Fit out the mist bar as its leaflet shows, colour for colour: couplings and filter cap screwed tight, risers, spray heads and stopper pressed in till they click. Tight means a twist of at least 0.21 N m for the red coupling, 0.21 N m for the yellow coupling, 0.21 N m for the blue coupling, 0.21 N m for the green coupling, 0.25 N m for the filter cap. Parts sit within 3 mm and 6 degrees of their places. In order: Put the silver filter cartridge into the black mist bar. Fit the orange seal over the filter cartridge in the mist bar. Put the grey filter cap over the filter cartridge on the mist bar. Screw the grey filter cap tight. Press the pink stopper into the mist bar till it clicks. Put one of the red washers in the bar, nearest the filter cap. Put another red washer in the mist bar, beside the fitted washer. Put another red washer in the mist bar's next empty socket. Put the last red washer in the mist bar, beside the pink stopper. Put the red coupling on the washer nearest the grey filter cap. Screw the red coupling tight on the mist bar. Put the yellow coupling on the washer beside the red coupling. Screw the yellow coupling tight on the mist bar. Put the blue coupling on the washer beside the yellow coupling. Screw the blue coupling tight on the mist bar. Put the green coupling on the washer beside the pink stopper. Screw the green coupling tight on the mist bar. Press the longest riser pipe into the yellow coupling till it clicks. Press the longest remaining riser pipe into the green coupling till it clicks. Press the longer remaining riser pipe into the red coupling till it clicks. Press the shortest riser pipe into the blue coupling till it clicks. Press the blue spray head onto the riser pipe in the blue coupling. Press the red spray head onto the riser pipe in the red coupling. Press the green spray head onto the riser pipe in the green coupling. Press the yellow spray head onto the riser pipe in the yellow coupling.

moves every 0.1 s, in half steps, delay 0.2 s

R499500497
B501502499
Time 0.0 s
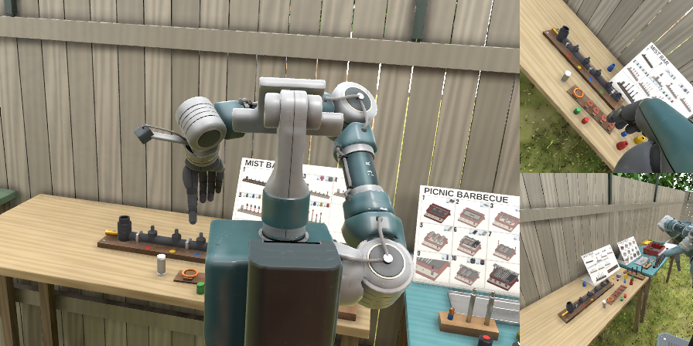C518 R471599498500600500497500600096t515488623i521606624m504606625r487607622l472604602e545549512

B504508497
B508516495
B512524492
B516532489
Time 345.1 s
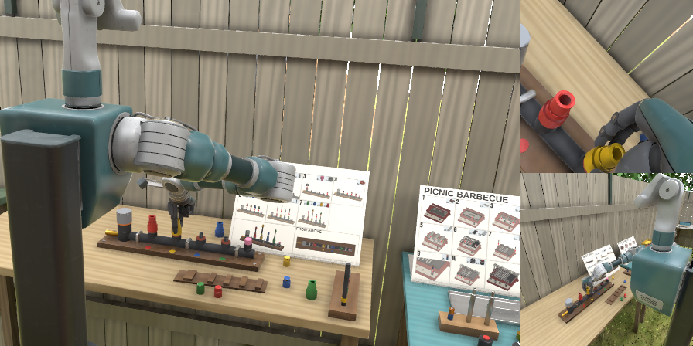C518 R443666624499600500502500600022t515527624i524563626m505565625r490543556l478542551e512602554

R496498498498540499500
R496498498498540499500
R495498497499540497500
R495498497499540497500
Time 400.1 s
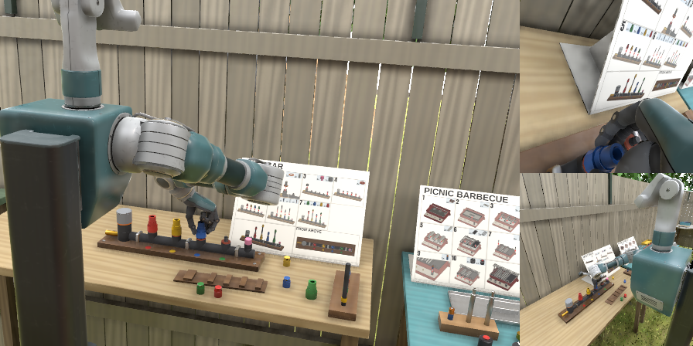C518 R463665620500600500590500544022t515526624i524563625m506565625r490543556l478542551e505606559

hold
Rt502522493
Rt501511497i498493498m500495498
Rt500499500i500501500m500500501
Rm500501500
Rt500499500i500502500m500502500
Rt500498500i500502500m500502499
Rt500497500i500503500m500503500
Rt500496500i500507500m500505500r500499502l500499501
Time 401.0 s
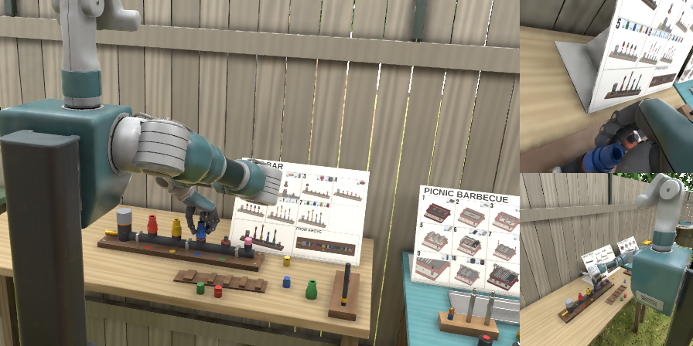C518 R462665620500600499591500541027t515524624i525566625m506567625r490543556l478542551e504606559

Rt500498500i499505500m501506500r500498506l501498505
Rm501503500r500498504l500498504
Rr500497504l501498506
Rm500499500r500499505
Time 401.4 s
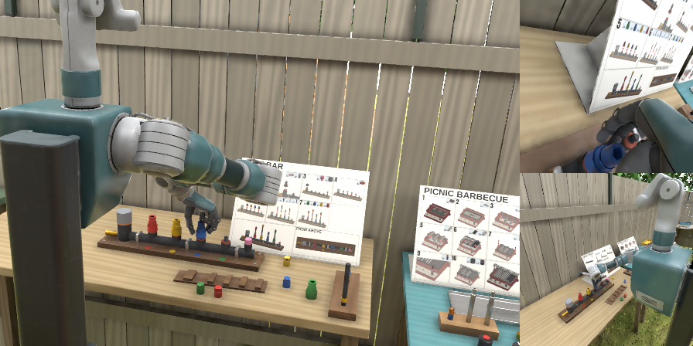C518 R462665620500600499591500541036t515521624i524572625m506573625r490541559l478540553e504606559

Rl501499504
hold
Rr500500502
Rr500500501
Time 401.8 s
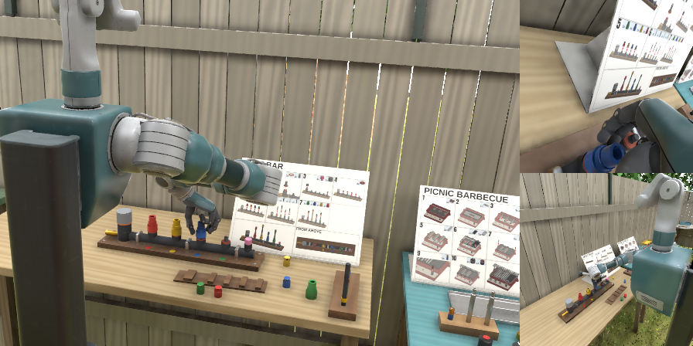C518 R462665620500600499591500541036t515521624i524572625m506573625r490540565l479539559e504606559

R500500496500492500500
R501500494501478498500
R501500494503458499500e535478480
R500498496502438501500
R499498497500422500500
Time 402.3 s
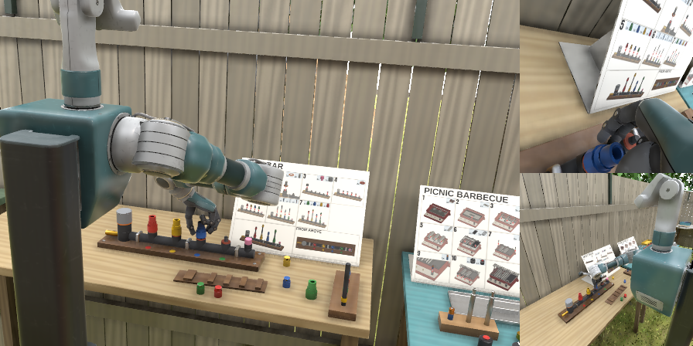C518 R463666619500600500588500547036t515521624i524572625m506573625r490540566l479539559e506606558

R499500497500410500500
R498498499500402500500e559454449
R498498499500400500500e554450451
R496498498499398502500e544450457
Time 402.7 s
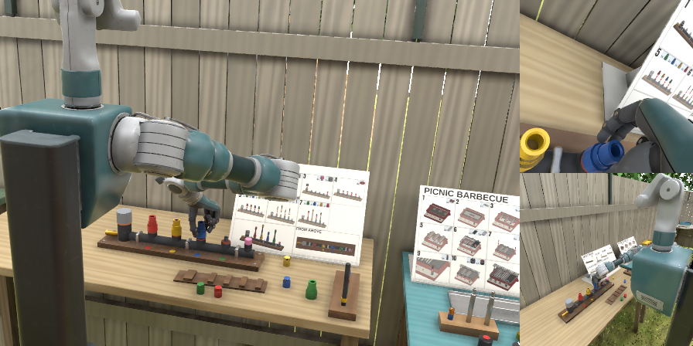C518 R463666619501600500553500585036t515521624i524572625m506573625r490540566l479539559e516599551

R496498498499398502500e533448470
R498498499501410503500e520446488
R497496501501428503500
R497498501501440503500e499444520
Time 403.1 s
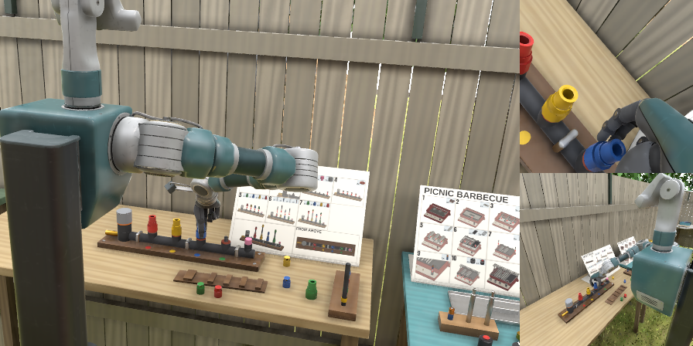C518 R463666618501600499483501599036t515521624i524572625m506573625r490540566l479539559e525589543

R498498499500446500500
R502498501500450500500
R499498502500452500500e496494509
R497498501500454500500e498536495
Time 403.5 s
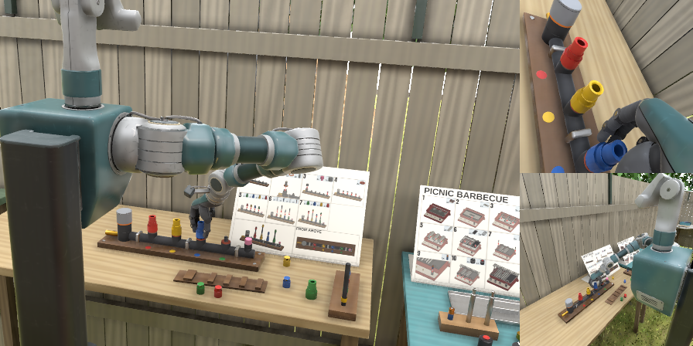C518 R463666618500600500440501580036t515521624i524572625m506573625r490540566l479539559e526578546

R496498496500452500500e499556488
R497498496500438500500e490572493
R497500496500420500500e476572512
R496500498500406500500e461550538
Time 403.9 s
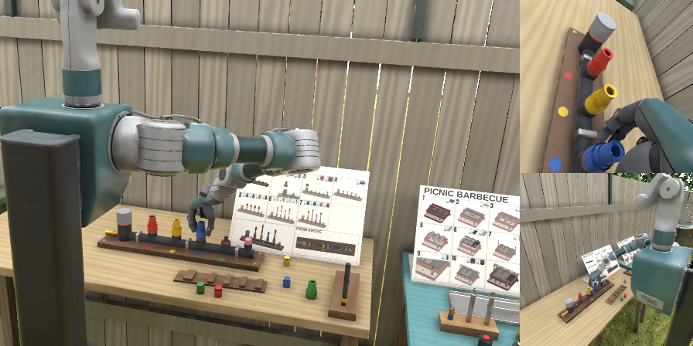C518 R463665619501600500417501556036t515521624i524572625m506573625r490540566l479539559e525582546

R496500500500400500500e448526559
R496498500500398500500e440512570
R496498498500398500500e432506573
R498498499501400498500e426500572
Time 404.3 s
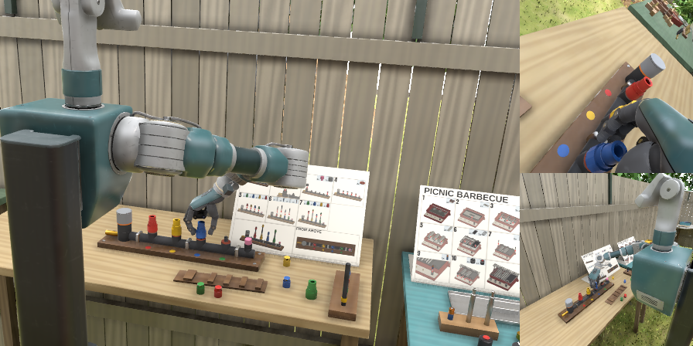C518 R463666619500600500400500497036t515521624i524572625m506573625r490540566l479539559e518592552

R498498499499400497500e423494569
R498500499500398496500e422486566
R500498500500398496500e426484557
R500496500500412496500e439484541
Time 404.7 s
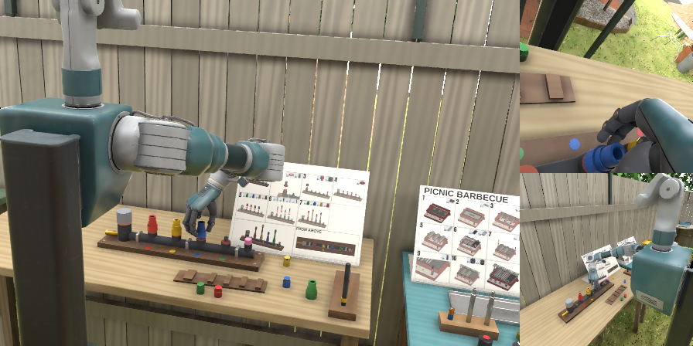C518 R463666619499600500427499432036t515521624i524572625m506573625r490540566l479539559e504592566

R501498498499436497500e458490526
R503500499501462498500
R501500498501482498500
R498498499
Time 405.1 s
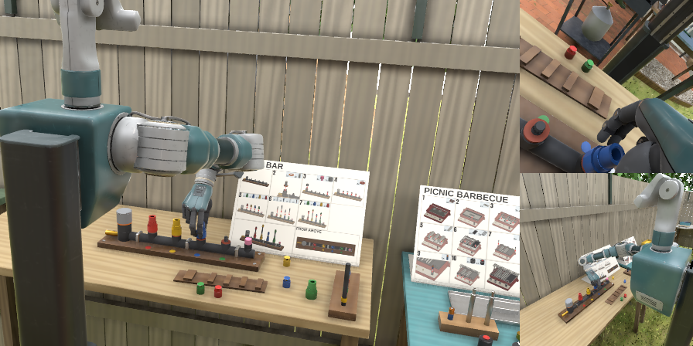C518 R462665619499600500479499402036t515521624i524572625m506573625r490540566l479539559e493590574

hold
Ri500499500
Rt500504500i500495500m500495500
hold
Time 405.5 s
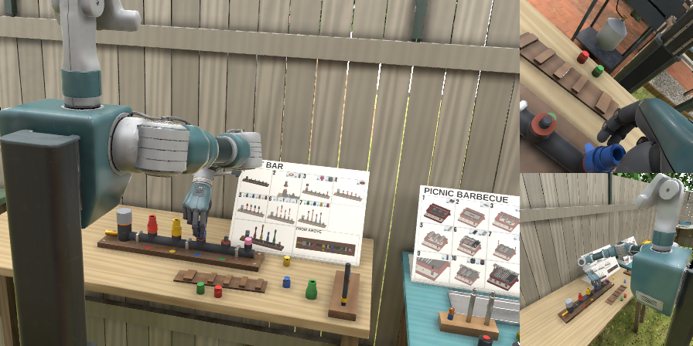C518 R463665619499600500486500401036t515521624i524572625m506573625r490540566l479539559e492589575

Ri500495500
Rt500498500i500495500m500495500
Rt500498500i500495500m500495500
Ri500499500m500498500
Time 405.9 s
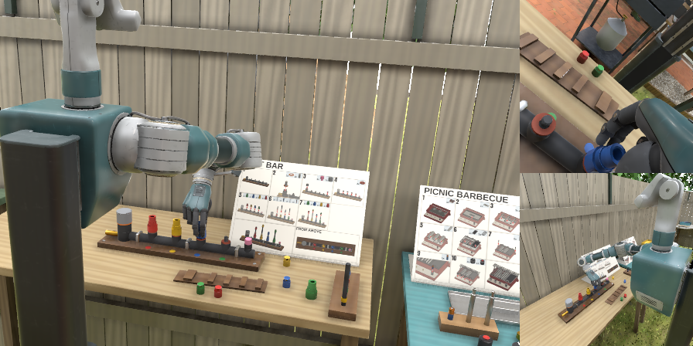C518 R463665619500600500486500401029t515524624i524567625m506568625r490540566l479539559e492589575

Rt501510498i499495498m500497498r500500499l500501499
Rt502520496i499491497m500493497r500500497l500500498
Rt502526493i498488496m499489495l501500497
Ri498488496r500500497l501500497
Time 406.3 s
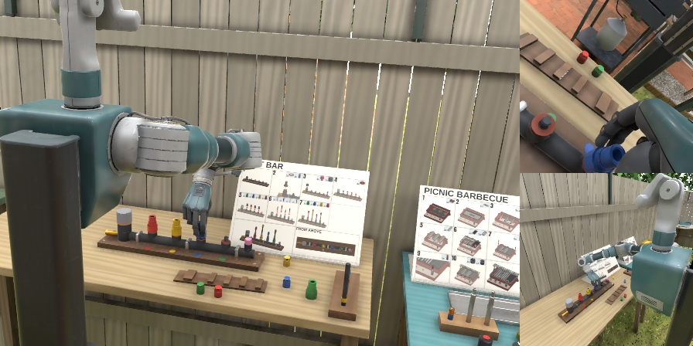C518 R463665619500600500486500401026t515524624i524565625m506566625r490540565l479539559e492589575

Rt500516496i498490497m500491497r500500497
R497498496501504498500i499490497r500500497l500500498
R496500498501510498500r500500497l500500498
R496500498500516500500r500500497l500500498
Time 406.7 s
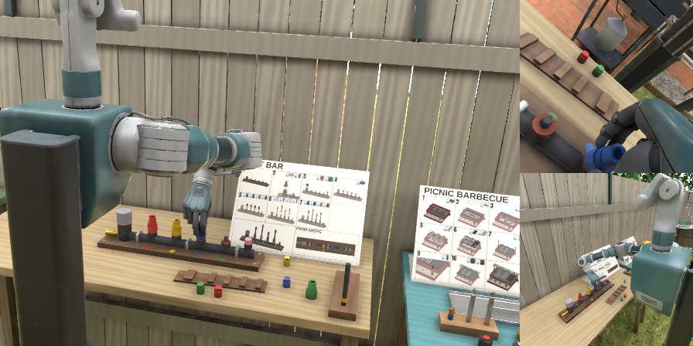C518 R463665619500600500486500401024t515526624i523564625m506566625r490540561l479539556e492589575

R497500496500522500500
R497500496500530500500t502519495i498490497m499490496r500501498l500501498
R496498498500536500500t503517496i498491498m499491497
R496498498500540500500
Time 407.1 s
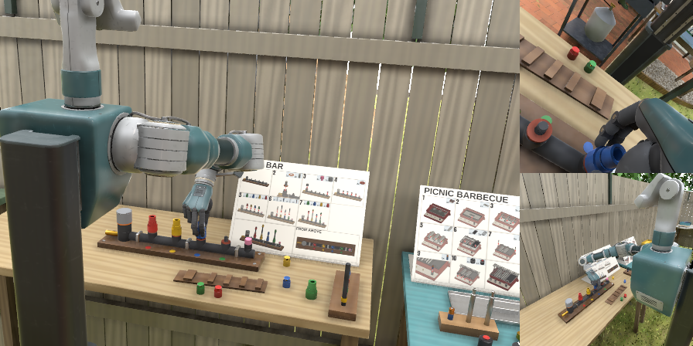C518 R463665619500600500473500404024t514526624i524563625m507566625r491540559l479539553e493590574

R496500498500540500500r499501499l500501499
R496500498500540500500e523500485
R496500498502540501500e524498483
R498500499502540501500t503519494i499490496m500490496r500501499l500501499
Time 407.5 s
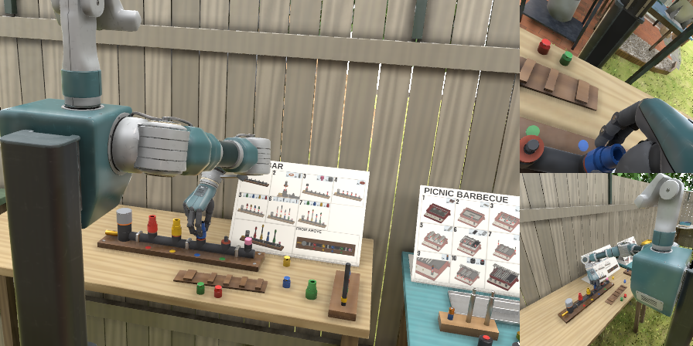C518 R463665619501600500448500415024t515526624i524564626m506565625r490541557l479541552e498591571

R498500499500540500500t502517495i499491497m500491497
R498500499500538500500r500502499
R498498499500538500500
R498498499502540501500t503519495i498490497m499490496
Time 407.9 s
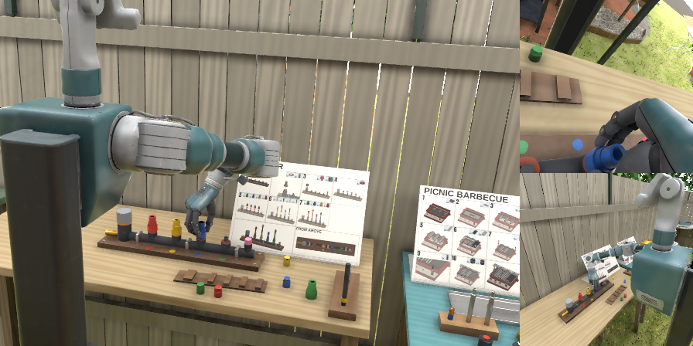C518 R463665619500600500426500433023t515526624i524564625m507566625r490542556l478542551e503591567

R496500498502540501500t503521493i498489496m499488495
R496500498500540500500t503519495i498490497m499490496e528496476
R498498499500540500500t503521493i498489496m499489495
R498498499500540500500t503516496i498492498m499491497
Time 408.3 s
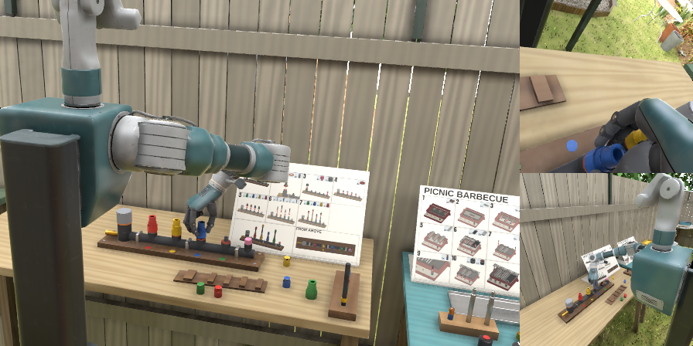C518 R463666619500600500410500457023t515526624i524563625m506565625r490543556l478542551e509592562

R498500499500538500500
R498500499501538498500t503519495i498490497m500490496
R498500499503540499500t502516496i499491497m500491497
R498500499502540501500t502519494i499489496m500490496
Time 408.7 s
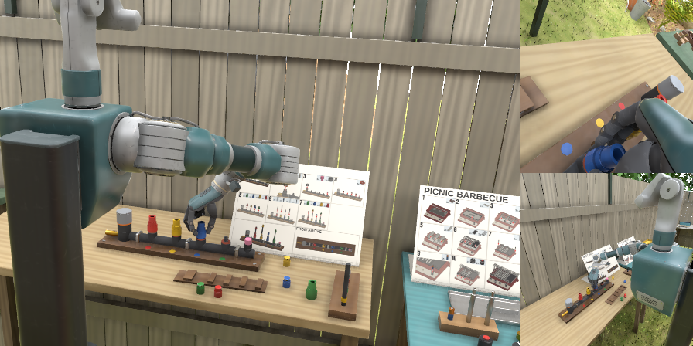C518 R463666619500600499401500483024t516526624i524564625m506566625r490543556l478542551e515592556

R498498499500540500500t502521493i498488496m500489495e521490477
R498498499500540500500t502524492i498487496m500488495e520486479
R498498499500540500500
R498498499502538501500m499488495
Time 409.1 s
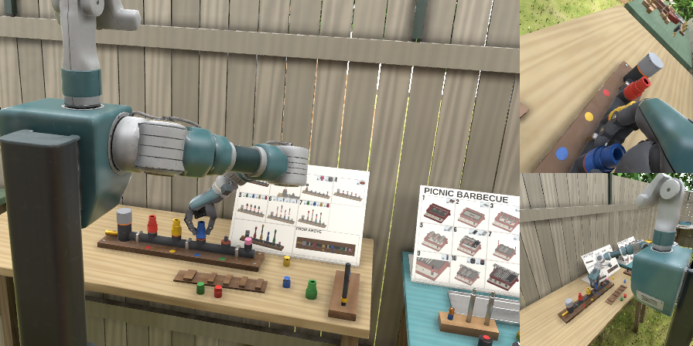C518 R462666619500600500401500512023t515526624i524564625m507565625r490543556l478542551e520591551

R498498499501538498500t502520494i498490497m499489496
R498498499501540498500t503522493i497488496m499488495
R498498499500540500500t503523492
R498498499502540501500e512478490
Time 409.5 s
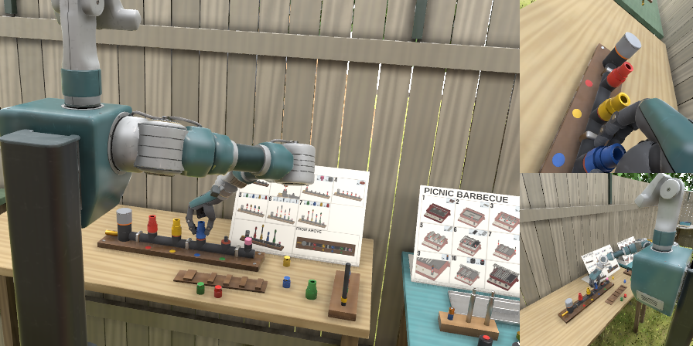C518 R462666619500600500408501539023t515526624i524563625m507566625r490543556l478542551e523588547

R498498499500540500500
R498498499500540500500t503521494m499489496
R498498499501538498500t503523493i498487496m499487495
R499498497501540498500t502520494i498489496m499489496
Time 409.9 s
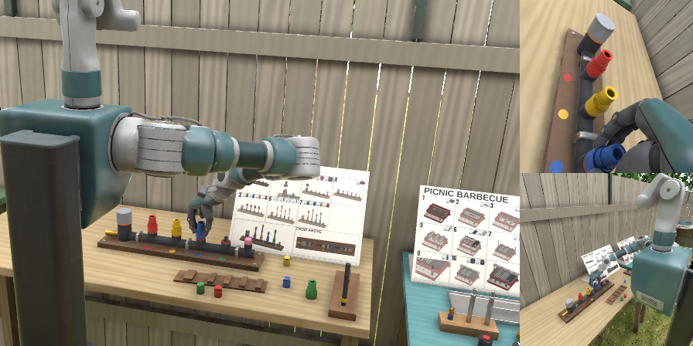C518 R462666619500600500423500564023t515527624i524564625m506566625r490543556l478542551e525584545

R499500497500540500500t502522493i498488496m500488495
R499500497500540500500t502520494i498489496m500490496
R501500498498540499500t502522493i498488496m500488495
R500500500500540500500t502523493i498487496
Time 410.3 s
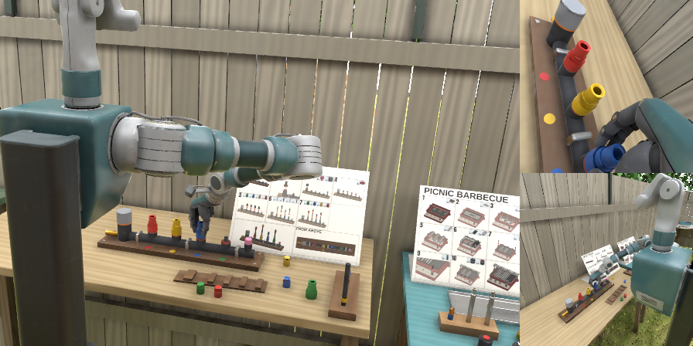C518 R462666619500600500443500582023t516527624i524564625m506566625r490543556l478542551e526583543

R500498500501540498500
R500498500501542498500
R500500500500542500500
R501500498500540500500
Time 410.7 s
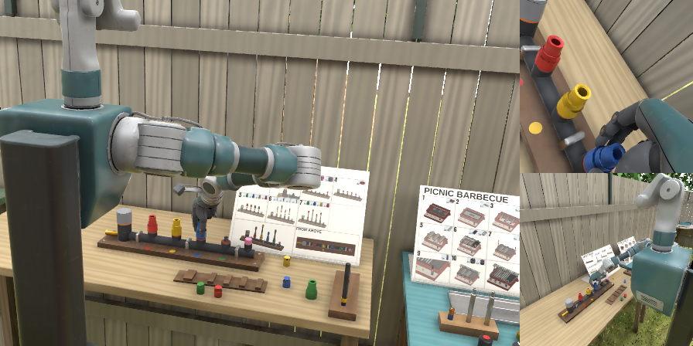C518 R462665619500600500469500595023t516527624i524564625m507566625r490543556l478542551e526589541

R501500498499540497500e488514510
R501500498499540497500e486514515
R500500500498540499500e486516515
R501500498500540500500e486520515
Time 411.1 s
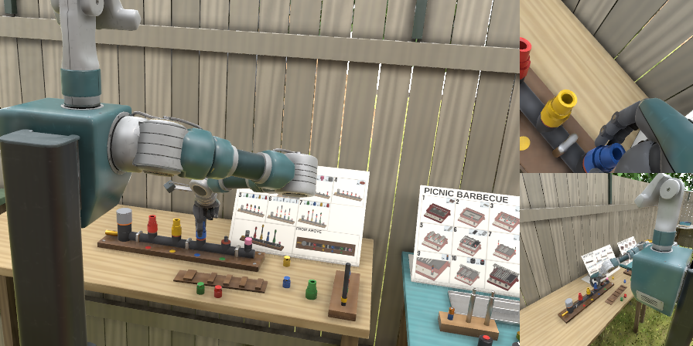C518 R462665619500600500497500600023t516527624i524564625m507566625r490543556l478542551e524593542

R501500498501540498500
R501500498499540497500
R499500497498540499500
R499500497498540499500
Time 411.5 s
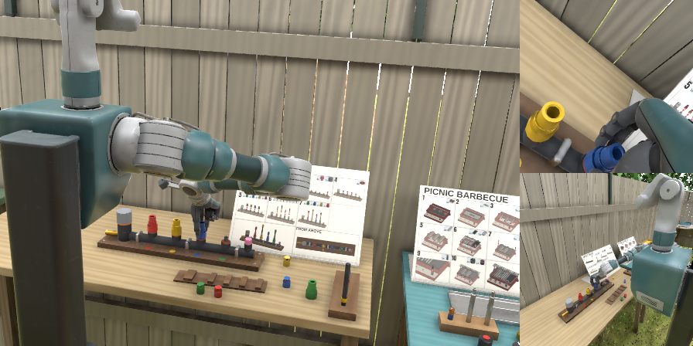C518 R462666619500600501525499597023t516527624i524564625m507565625r490543556l478542551e521597545

R499498497498540499500
R499498497498540499500
R499500497498540499500t500523492e475510523
R500498496501540498500t500521493i498489496m499490496
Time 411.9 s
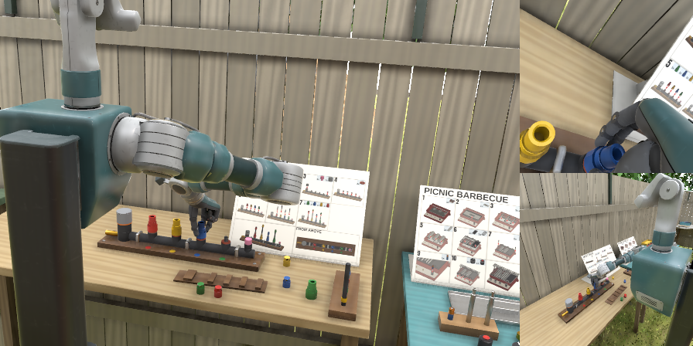C518 R462666620500600500552500586023t516527624i524564625m507565625r490543556l478542551e517601549

R500498496501538498500t500519495i499490497m499491497
R500500496498538499500t500521493i498489496m499489496
R500500496498540499500t501524492i498488496m500488495
R499498497498538499500
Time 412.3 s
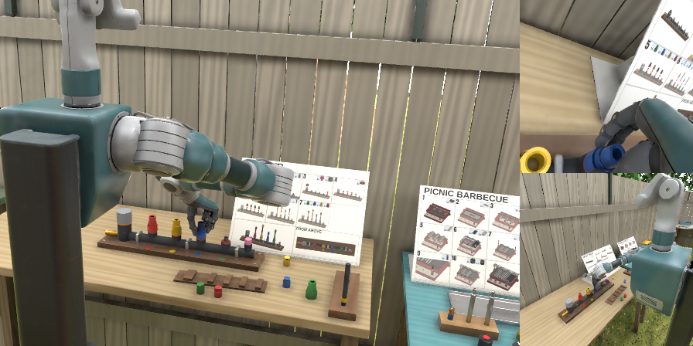C518 R462666620500600501573499568023t516526624i524563625m506565625r490543556l478542551e512604553

R499498497498534499500
R500498496500526500500e482506513
R499498497500518500500e487502512
R499498497498510499500
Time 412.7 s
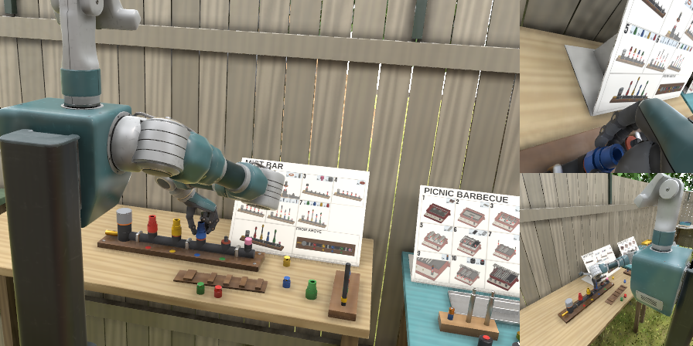C518 R462666620500600500588500547023t515526624i524563625m507565625r490543556l478542551e506608557

R497498496498504499500
hold
R498498495500500500500
hold
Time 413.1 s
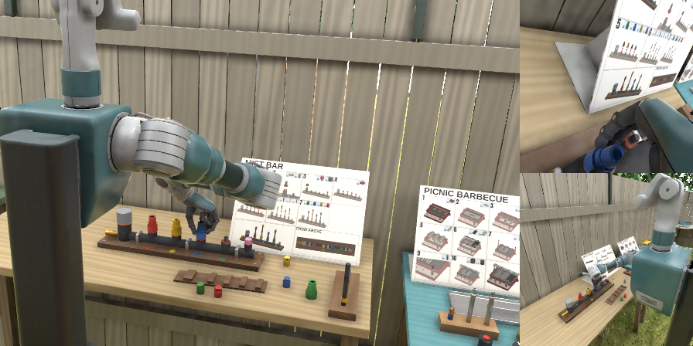C518 R463666620500600500591500540023t515526624i524563625m507565625r490543556l478542551e504608558

Rt501523493m499489496
Rt500511497i499495498m499495498
Rt500499500i500501500m501500500
Rm500501500
Rt500499500i500501500m500502500
R496500498t499499500i500502500m500502500
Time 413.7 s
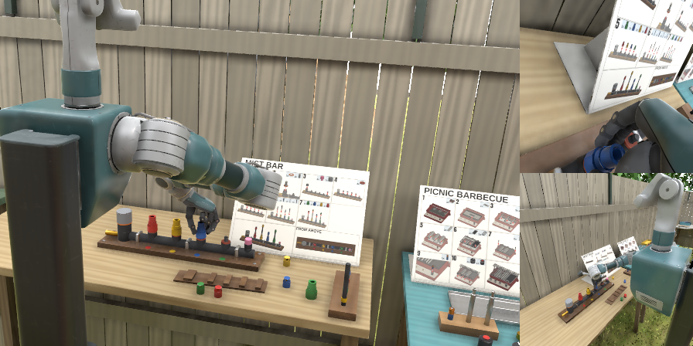C518 R463665620500600500592500540024t515526624i524564625m506566625r490543556l478542551e504608558

Rt499497500i500503500m500503500
Rt499496500i500507500m500505500r500499502l500499501
Rr500498506l501498506
Rt499499500r500498504l500498504
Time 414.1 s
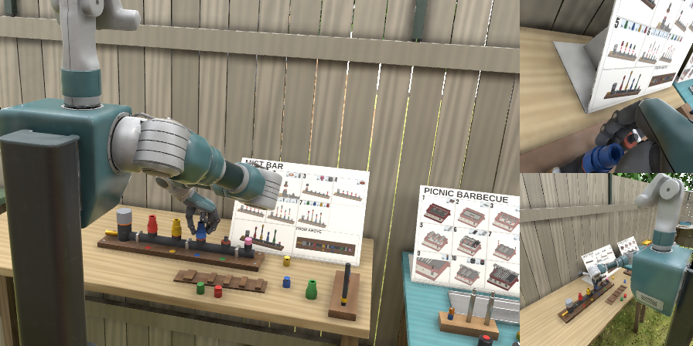C518 R463665619500600500592500540029t516523624i524567625m507568625r490543556l478542551e504608558

Rt500501500r500497504
Rr500498504l501499503
Rt500501500l501499503
Rr500500502
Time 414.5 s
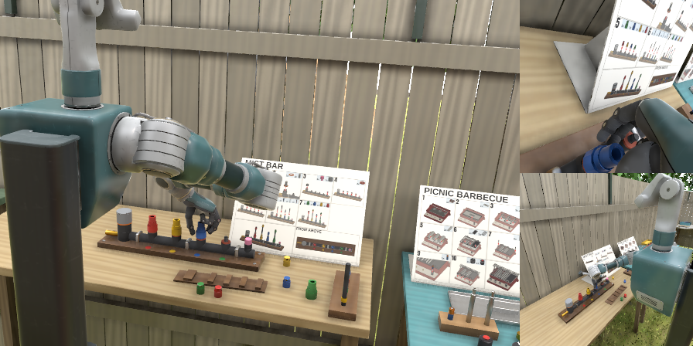C518 R463666619500600500591500541037t515520624i524573625m507572625r490541561l478540555e504608558

Rr500501502l500500502
hold
R499500497500492500500
R498500495500478500500l500500501
R501500494500458500500
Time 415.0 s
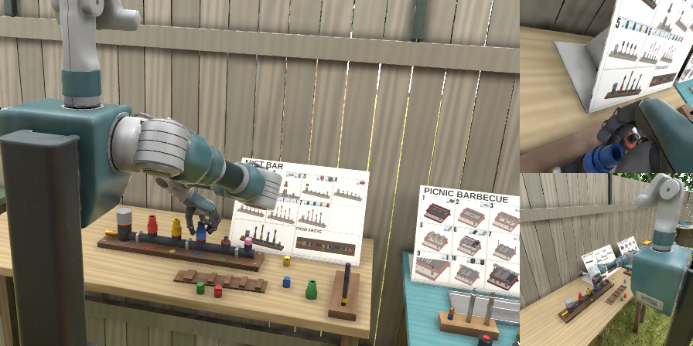C518 R463666619500600500591500541036t515521624i524573625m507572625r490540565l479539559e504608558

R500500496500438500500e546472472
R499500497500420500500e557462462
R498498499500406500500e562458453
R498498499500400500500e561456446
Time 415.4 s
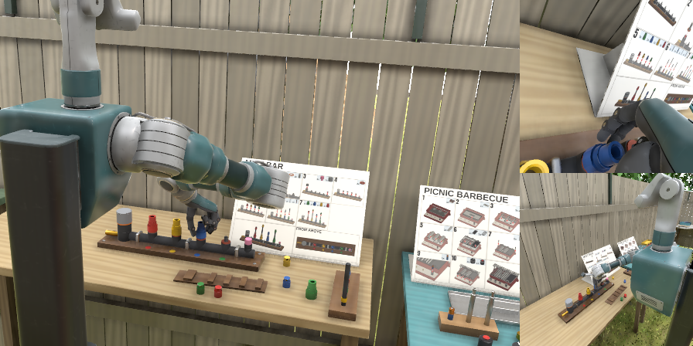C518 R463666619500600500577500564036t515521624i524573625m507572625r490540566l479539560e510605554

R498498499502398501500e556452447
R496498498501398503500e545450455
R497498496499400502500e534448472
R496498498502410501500e521446490
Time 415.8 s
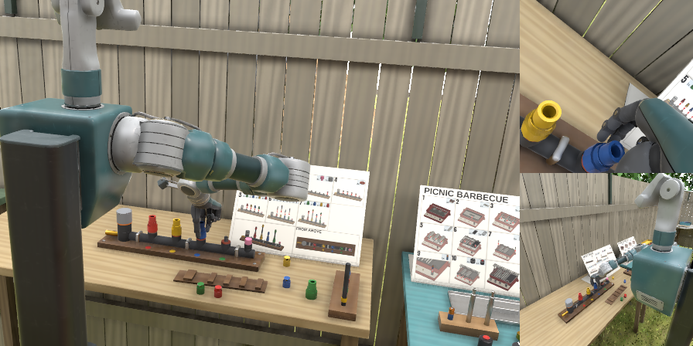C518 R463666619501600499518500598036t515521624i524573625m507572625r490540566l479539560e522596545

R497498501502428501500e509444509
R497496501501442503500e502444519
R497498501499446502500e495452522
R500498500500448500500e493470519
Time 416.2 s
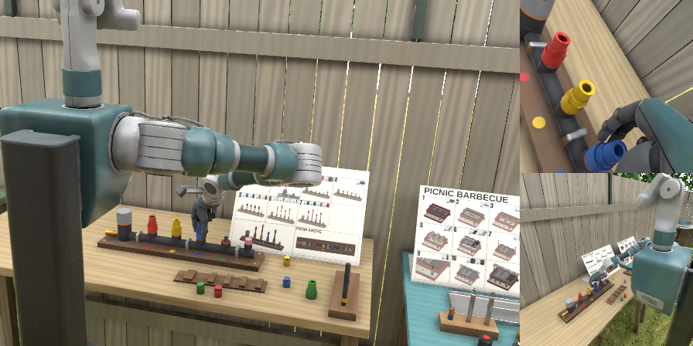C518 R463666618501600500456501590036t515521624i524573625m507573625r490540566l479539560e526585542

R500498500500448500500e495496511
R498500499500448500500e496532500
R496498498500448500500
R497498496500436500500
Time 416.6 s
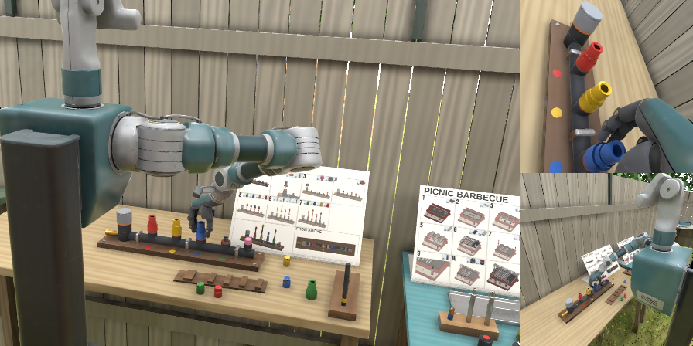C518 R463666619501600500426501568036t515521624i524573625m507573625r490540566l479539560e525579546

R495500497500420500500
R494498499499406502500
R496498500500400500500e446522562
R498498499500398500500e437510571
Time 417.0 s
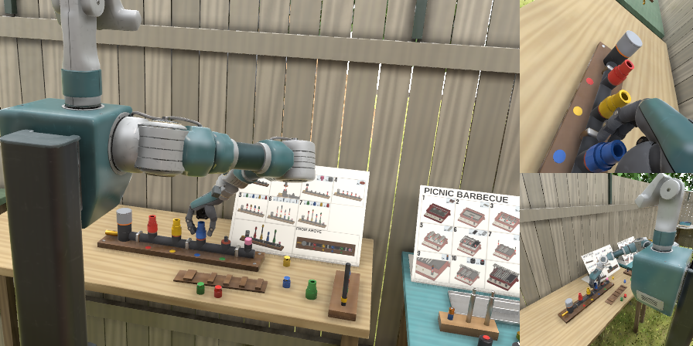C518 R463666619501600500404501528036t515521624i524573625m507573625r490540566l479539560e522587548

R498498499501396498500e429504574
R497498496501396498500e422502570
R499500497499396497500e419498567
R499500497499396497500e420496561
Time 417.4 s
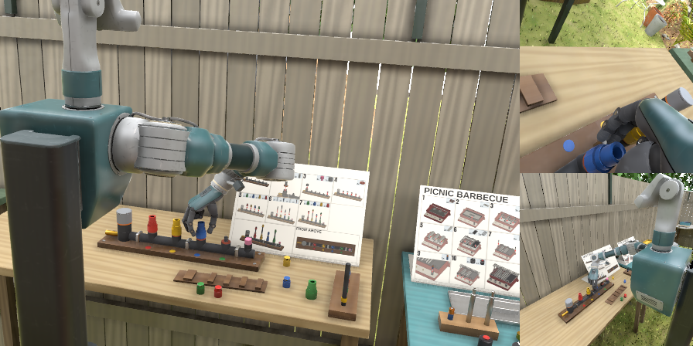C518 R463666619499600500409500458036t515521624i524573625m507573625r490540566l479539560e510591561

R500500500500396496500e426494550
R500496500500410496500e441490537
R500498500499432497500e458490526
R501498498501458498500e475494514
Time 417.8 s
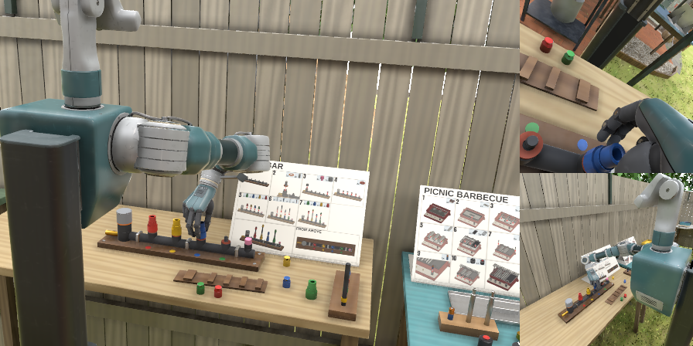C518 R462666619499600500462500408036t515521624i524573625m507573625r490540566l479539560e496590573

R501498498501480498500e486498506
hold
hold
hold
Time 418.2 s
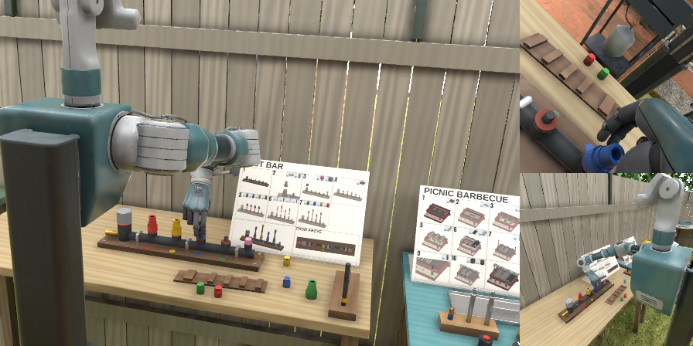C518 R463665619499600500495500400036t515521624i524573625m507573625r490540566l479539560e491588576

Rt500505500i500495500m500495500
hold
Rt500505500i500495500m500495500
Rt500499500i500495500m500495500
Rt500499500i500495500m500495500
